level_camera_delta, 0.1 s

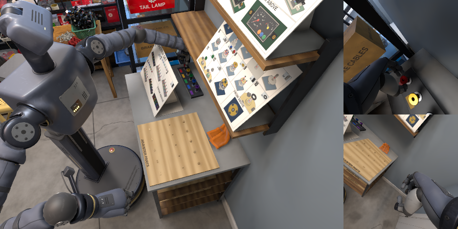R -177 730 165, 0 100 0, 93 0 38, 11, tips 17 28 107, 17 66 108, 6 43 74, -10 40 66, -21 39 60. L 92 1009 1175, 4 99 -14, 20 -14 -97, 30, tips 15 -24 124, 24 -69 125, 6 -69 125, -10 -41 65, -21 -38 59. Base. Camera 1082, -1 81 58, 100 1 0

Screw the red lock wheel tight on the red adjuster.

R500500500500500500501t500500500i500500500m500500499r500500500l500500499 L499505499500462501500t500500500i500501500m500499500r500500500l500499500 B500500500
